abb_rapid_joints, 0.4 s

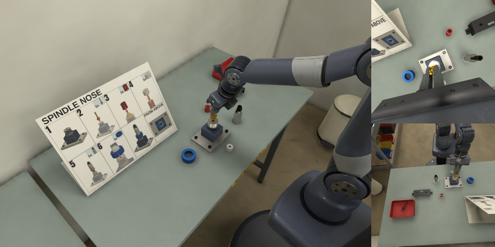R joints -15 18 94 -6 50 18, 505 100 152, 33 0 -95, 1 -100 0, 7. Torso joints 455. Base. Camera 66 616 800, 52 -44 -73, -65 -76 0
MoveAbsJ [-14.9,18.0,93.8,-6.1,49.9,17.5], vmax, fine, tool0;
g_MoveTo 7.5;
Set_torso [455.0];
Set_base [0.0,0.0,0.0];

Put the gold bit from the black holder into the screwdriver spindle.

MoveAbsJ [-14.9,18.7,94.8,-6.3,48.1,17.8], vmax, fine, tool0;
g_MoveTo 0.3;
Set_base [-0.1,0.2,0.0];
